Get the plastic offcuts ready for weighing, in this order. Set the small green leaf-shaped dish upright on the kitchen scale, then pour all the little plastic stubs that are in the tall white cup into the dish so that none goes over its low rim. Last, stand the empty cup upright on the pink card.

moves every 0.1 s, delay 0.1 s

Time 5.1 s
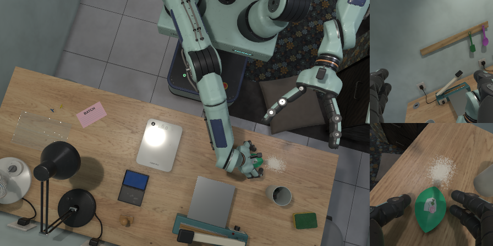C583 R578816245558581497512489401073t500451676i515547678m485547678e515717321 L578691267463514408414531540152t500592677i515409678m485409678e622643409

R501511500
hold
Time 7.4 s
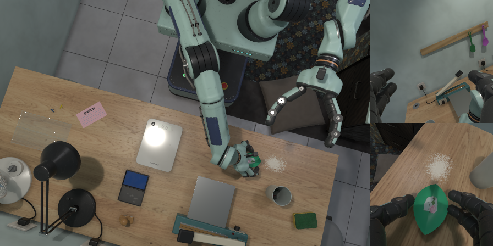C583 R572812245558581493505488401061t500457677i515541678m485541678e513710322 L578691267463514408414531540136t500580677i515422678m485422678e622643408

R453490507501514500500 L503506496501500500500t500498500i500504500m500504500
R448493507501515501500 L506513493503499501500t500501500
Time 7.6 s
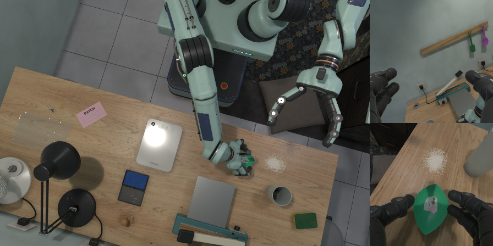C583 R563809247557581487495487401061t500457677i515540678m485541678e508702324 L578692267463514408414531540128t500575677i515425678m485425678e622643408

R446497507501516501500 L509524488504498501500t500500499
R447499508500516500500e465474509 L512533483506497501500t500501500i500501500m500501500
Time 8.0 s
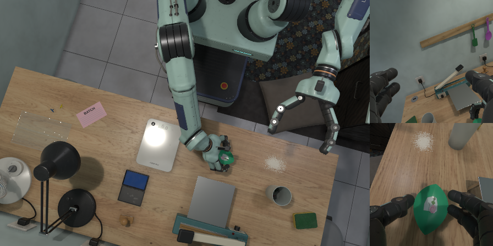C583 R540807249553581474472488405061t500457677i515540678m485541678e494689327 L581702261465520408412527539127t500576677i515427678m485427678e623641400

R447500507501517501500 L516548478509496501500t500498500i500501500m500501500
R447500507500516501500 L517550478509496501500
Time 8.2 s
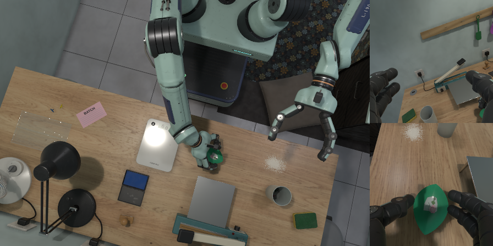C583 R529807251549581468460488409061t500457677i515540678m485541678e486684329 L584712257467525409411524539127t500576676i515427678m485427678e623640390

R447500507500516500500 L516550480509495501500t500498501i500501500m500501500
R447500507500516500500e457491513 L516550480509495501500t500499500
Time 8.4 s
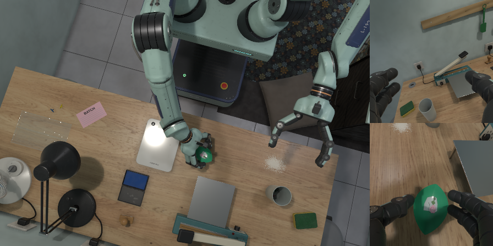C583 R514807252543581460447488416061t500457677i515540678m485541678e473681332 L588726251471533410409520537125t500575677i515427678m485427678e626642375

R450500507501516500500 L516550481509496501500
R454500507501515501500 L517551482509496501500
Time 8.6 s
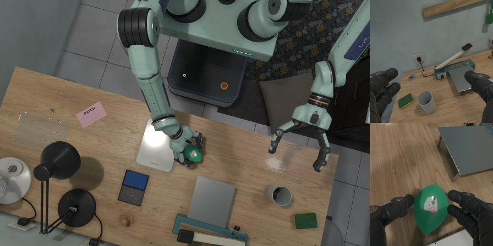C583 R506807253540581457440488421061t500457677i515540678m485541678e469680334 L590733248472537411408518536124t500574677i515427678m485427678e627642370

R460501506500513500500 L516548484509496501500
R464502505500511500500e463502512 L513544486509496501500
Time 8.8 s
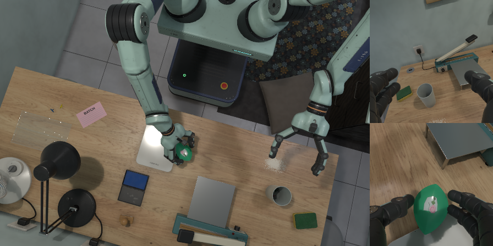C583 R496807254535581453432488428061t500457677i515540678m485541678e461678336 L594744244474542413407515535124t500574677i515427678m485427678e628645360

R467503505500510500500e488497507 L513544486509495501500
R469503504500510500500e506492503 L515549486509495501500
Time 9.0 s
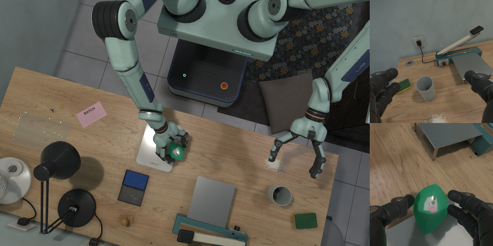C583 R488807255531581451426488434061t500457677i515540678m485541678e453679339 L596753242476547415406512533124t500574677i515427678m485427678e630648352

R471504503500510501500e509494501 L516552484509495502500
R472505503500509501500e506497501 L514551484510496501500
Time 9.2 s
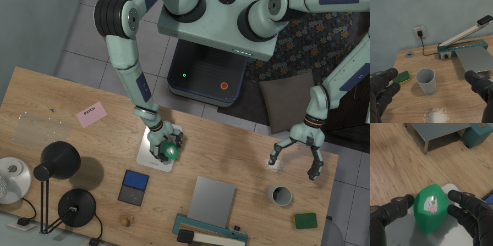C583 R482808256528581448421488439061t500457677i515540678m485541678e454677340 L599764239479553418405509530124t500574677i515427678m485427678e631652344

R476507503500508500500e505500499 L512548485510496501500
R481508502500506500500e504502497 L512544486509496501500
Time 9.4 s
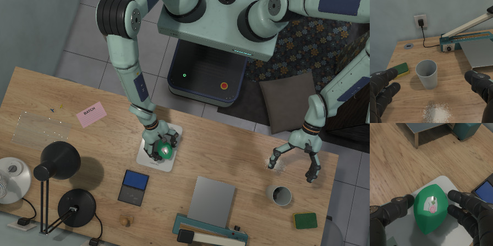C583 R476809257524581447418488444061t500457677i515540678m485541678e456677340 L602774235480558421404506528124t500574677i515427678m485427678e633658336

R485509501500505501500e503504495 L509538487508496501500
R489510501500504501500e503505495 L506530488508496501500
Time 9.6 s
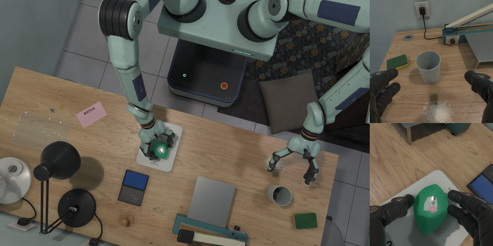C583 R472810257522581446416488448061t500457677i515540678m485541678e457677339 L604783232482563424403503526124t500574677i515427678m485427678e633663329

R494510501e502506495 L502521490506497501500
R497508501500501500500 L501514492505498500500
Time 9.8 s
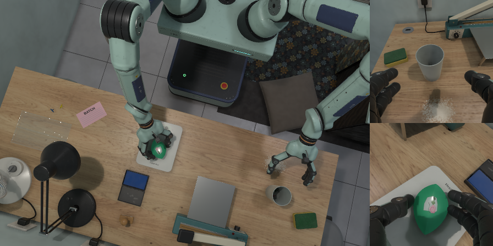C583 R469813257520581445414488450061t500457677i515540678m485541678e458678338 L605789230483567427403501523124t500574677i515427678m485427678e633667324

R499505500500501500500 L500508496
L500503498501499500500
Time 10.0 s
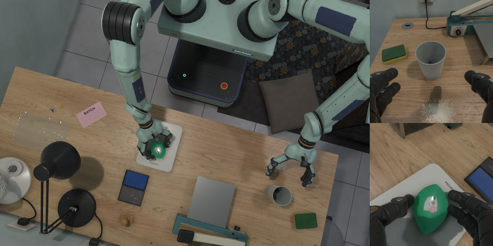C583 R469814257520581445414488450061t500457677i515540678m485541678e459679337 L604792229484569429403500522124t500574677i515427678m485427678e632668322

hold
R501500500
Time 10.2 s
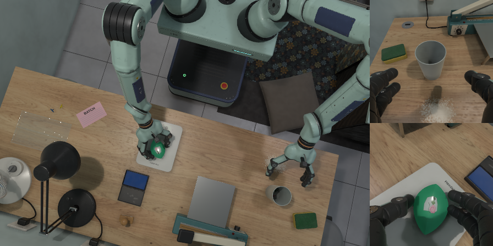C583 R469814257520581445414488450061t500457677i515540678m485541678e459679337 L604792229484569429402500522124t500574677i515427678m485427678e631669321

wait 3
L502501500
L503502500
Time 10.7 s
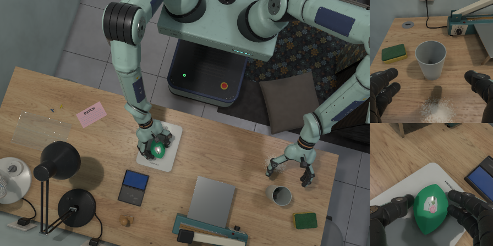C583 R469814257520581445414488450061t500457677i515540678m485541678e459679337 L604792229484569429402500521124t500574677i515427678m485427678e631669321

hold
hold
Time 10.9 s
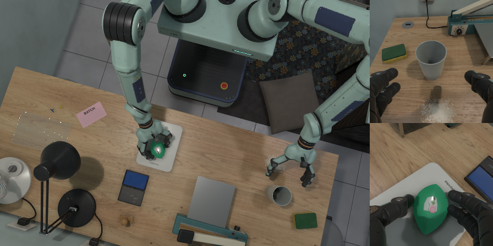C583 R469814257520581445414488450061t500457677i515540678m485541678e459679337 L605792229485569429402500521124t500574677i515427678m485427678e631669321

L501502498
Rm500499500 L500506494t500496500i500503500m500503500
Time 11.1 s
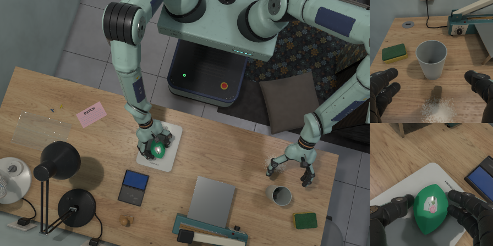C583 R469814257520581445414488450061t500457677i515540678m485541678e459679337 L605792229484569429402500522124t500574677i515427678m485427678e632669321

R501501501t500499500m500501500 L498511489t500493500i500507500m500507500
Ri500501500 L496519481t500490500i500510500m500510500
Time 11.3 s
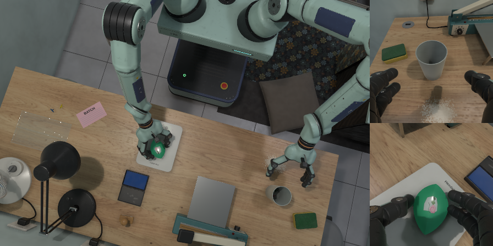C583 R469814257520581445414488451061t500457677i515540678m485541678e459679337 L605793228484569429402500522124t500574677i515428678m485428678e632670320

Rm500501500 L494525475t500490500i500511500m500511500
Rt500498500i500502500m500501500 L494527472i500511500m500511500
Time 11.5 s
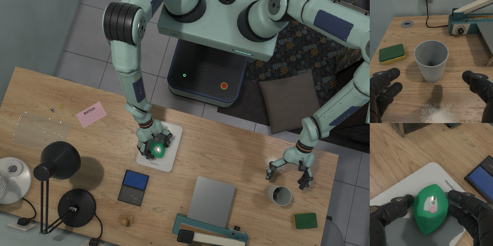C583 R469814258520581445414488451062t500456677i515540678m485542678e459679337 L603798223484569430402500522109t500567676i515435678m485435678e630676314

R501499500t500498500i500503500m500502500 L494525474t500495500i500504500m500504500
R500493502t500494500i500507500m500506500 L495521478t500495500i500505500m500505500
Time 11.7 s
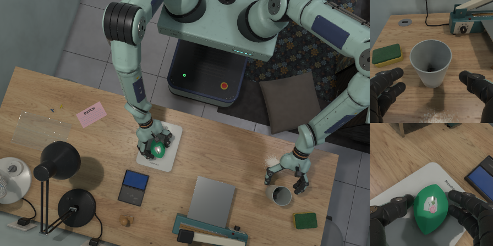C583 R469814258520581445414488451063t500456677i515541678m485542678e459679337 L602803217484569430402500522098t500562677i515441678m485441678e629681309

R498486505500501499500t500492500i500510500m500509500 L497518483t500504500i500501500m500501500
R496476510499501499500t500489500i500512500m500511500 L499513488t500500501i500506500m500506500
